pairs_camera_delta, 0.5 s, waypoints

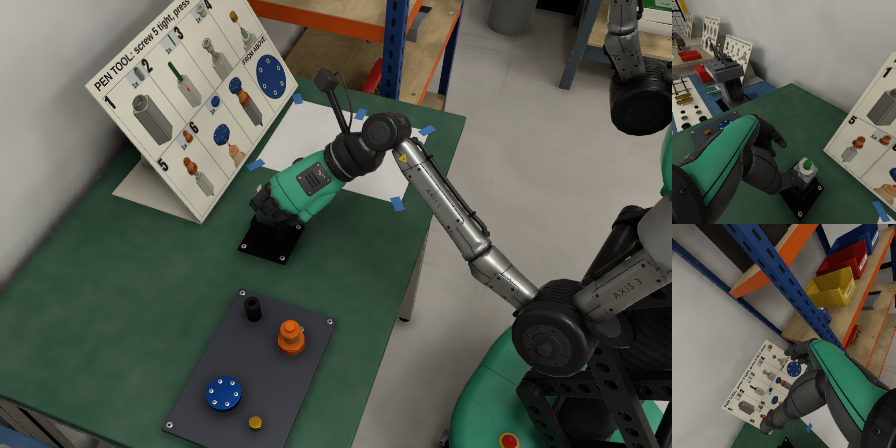R 166 -433 856, -93 35 9, -15 -59 79, 96, tips 15 -12 123, 21 106 124, 4 106 125, -13 107 122, -28 104 102. L -98 -44 916, -43 17 89, 71 -55 44, 23, tips 15 -20 124, 15 -73 126, 6 -43 74, -10 -41 66, -21 -39 60. Base. Camera 841, 0 -63 -78

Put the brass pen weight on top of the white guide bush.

R: position x=+0 y=+0 z=+0 thumb thumb_x=+0 thumb_y=+0 thumb_z=+0 | L: position x=+24 y=+184 z=-90 rotation rx=+0.9 ry=-15.1 rz=-16.0 grip=-1 thumb thumb_x=-1 thumb_y=-1 thumb_z=+0 index index_x=+0 index_y=+0 index_z=+0 middle middle_x=+0 middle_y=+0 middle_z=+0 ring ring_x=+0 ring_y=+0 ring_z=+0 little little_x=+0 little_y=+0 little_z=+0 | base forward=+0 left=+0 turn_left=+0.0
